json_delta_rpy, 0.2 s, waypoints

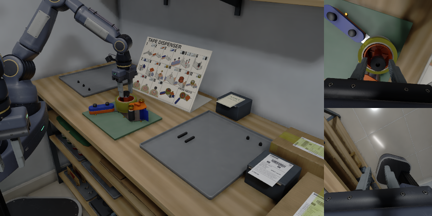R 336 -400 230, 0 0 -100, -94 -34 0, 30. L 501 245 100, 0 0 -100, 61 79 0, 47. Base. Camera 664 -846 607, 0 88 -47, 100 0 0

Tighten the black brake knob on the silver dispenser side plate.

{"right": {"position": {"x": 0.0, "y": 0.3, "z": 0.1}}, "left": {"position": {"x": -0.2, "y": -0.1, "z": 0.3}, "rotation": {"roll": 0.0, "pitch": -0.4, "yaw": 4.0}}, "base": {"forward": 0.0, "left": 0.1, "turn_left": 0.0}}
